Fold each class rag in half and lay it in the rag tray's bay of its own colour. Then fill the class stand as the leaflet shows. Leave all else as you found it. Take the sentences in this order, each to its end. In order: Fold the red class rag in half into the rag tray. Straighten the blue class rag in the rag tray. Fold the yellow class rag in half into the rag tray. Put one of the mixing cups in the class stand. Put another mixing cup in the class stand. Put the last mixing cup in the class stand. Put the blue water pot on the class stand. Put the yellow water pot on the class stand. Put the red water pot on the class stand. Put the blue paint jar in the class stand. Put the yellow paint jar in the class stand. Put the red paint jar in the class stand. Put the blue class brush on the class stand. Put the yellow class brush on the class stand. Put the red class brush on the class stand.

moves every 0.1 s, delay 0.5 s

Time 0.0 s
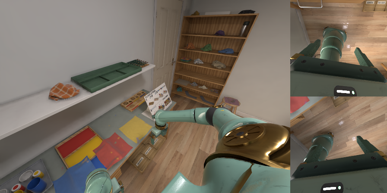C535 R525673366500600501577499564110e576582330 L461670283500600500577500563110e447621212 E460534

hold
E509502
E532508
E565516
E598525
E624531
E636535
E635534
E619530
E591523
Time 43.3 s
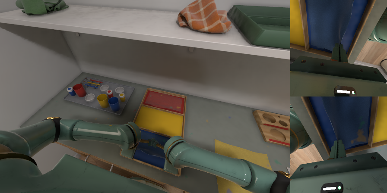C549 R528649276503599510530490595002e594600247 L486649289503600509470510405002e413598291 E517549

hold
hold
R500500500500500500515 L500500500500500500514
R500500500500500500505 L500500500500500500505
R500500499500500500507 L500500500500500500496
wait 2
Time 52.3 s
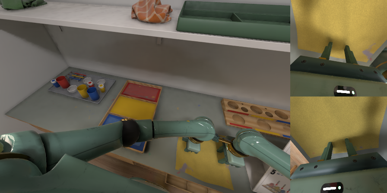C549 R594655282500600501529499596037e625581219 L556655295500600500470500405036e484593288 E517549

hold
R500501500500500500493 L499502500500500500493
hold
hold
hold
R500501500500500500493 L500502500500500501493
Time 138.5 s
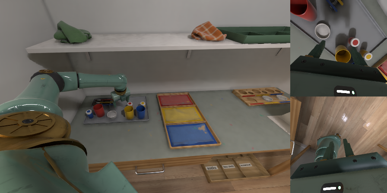C540 R602626241504600504575499434030e615578169 L459630387486597522583500555082e414554333 E541539

B491509500
B492507500
B493506500
B495505500
B497503500
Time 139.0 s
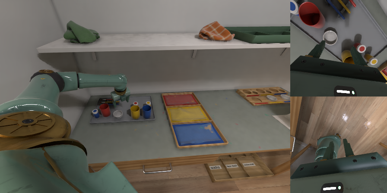C540 R602626241504600504575499434030e614578168 L459630387486597522583500555082e413554333 E541539

B498502500
hold
hold
hold
hold
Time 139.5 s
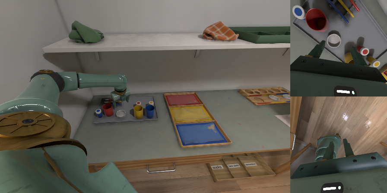C540 R602626241504600504575499434030e614578168 L459630387486597522583500555082e413554333 E541539

L497506498
L493513496
L491519495
L492523495500499500500
L496525497
L498526499
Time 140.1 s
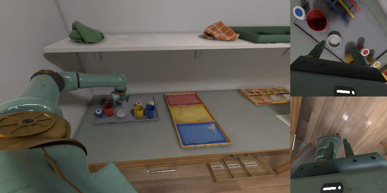C540 R602626241504600504575499434030e613578168 L459631387486597522583500555082e412554333 E541539

L500527499
L499526499
L500521499
L500514500
L500507500
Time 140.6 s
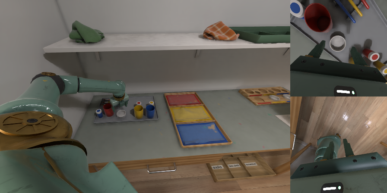C540 R602626241504600504575499434030e613578168 L455641385486597522583500556082e412557332 E541539

hold
hold
L500499499500500500494
hold
L500500500500500500494
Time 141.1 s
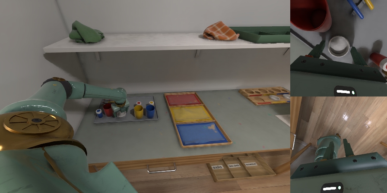C540 R602626241504600504575499434030e613578168 L455654385486597521583500556082e416562333 E541539

hold
L500500500500500500494
hold
L500499500500500500494
hold
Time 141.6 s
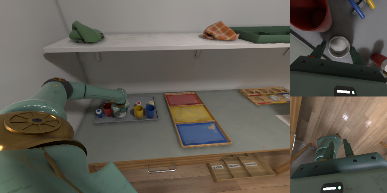C540 R602626241504600504575499434030e613578168 L455654385486597521583500556070e416563333 E541539

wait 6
L500490499
L500480499
L499469500
L500462499
L500464500
L500471500
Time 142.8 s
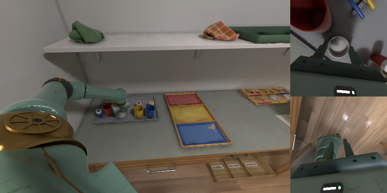C540 R602626241504600504575499434030e613578168 L455654385486597521583500556066e416563333 E541539

L501481501500502500500
L504489502500505500500
L507493503500508500500
L509493504500510500500
L511494505500513500500
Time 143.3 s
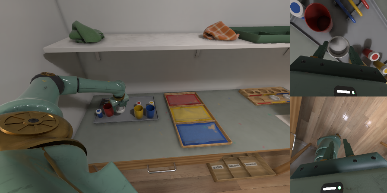C540 R602626241504600504575499434030e613578168 L455638385486597522583500556066e411556332 E541539

L513495506500515500500
L515495507500516500500
L515495508500517500500
L515496507500517500500
L515497506500516500500
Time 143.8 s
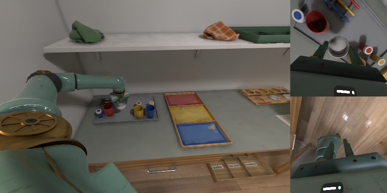C540 R602626241504600504575499434030e613578168 L459631387489597523590500544066e411554332 E541539

L513497506501514500500
L511497504501512500500
L507498503500509500500
L504499502500505500500
L502499501500502500500
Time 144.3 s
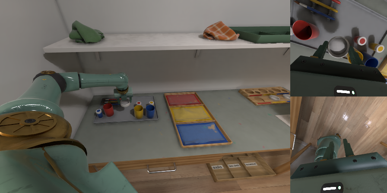C540 R602626241504600504575499434030e613578168 L466629390496597525599500517066e414556333 E541539

hold
hold
hold
hold
B501499500
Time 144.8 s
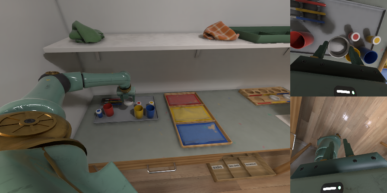C540 R602626241504600504575499434030e613578168 L471629393500597526600500498066e416557335 E541539

B502498500
B503497500
B505496500
B506495500
B507494500
B508493500
B509492500
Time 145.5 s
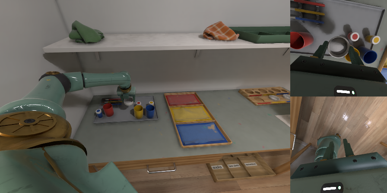C540 R602626241504600504575499434030e614578168 L471628393501597526600500497066e416557335 E541539

B510491500
B511490500
B512489500
B514488501
B515487501
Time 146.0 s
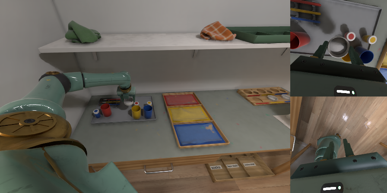C540 R602626241504600504575499434030e613578168 L471628393501597526600500497066e416557335 E541539

B515486500
B516485500
B518484500
B519483500
B520483500
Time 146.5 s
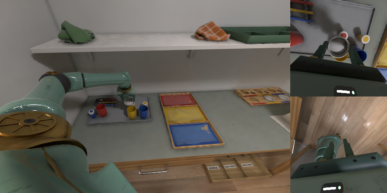C539 R602626241504600504575499434030e614578169 L471628393501597526600500497066e416557335 E541539

B520482500
B521481500
B522480501
B523479501
B524479500
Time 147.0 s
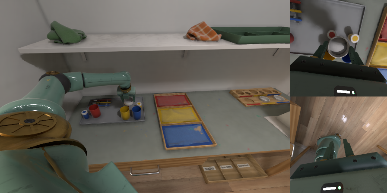C540 R602626241504600504575499434030e613578168 L471628393501597526600500497066e416557335 E541539

B525478500
B526477500
B527477500
B527476500
B527475501
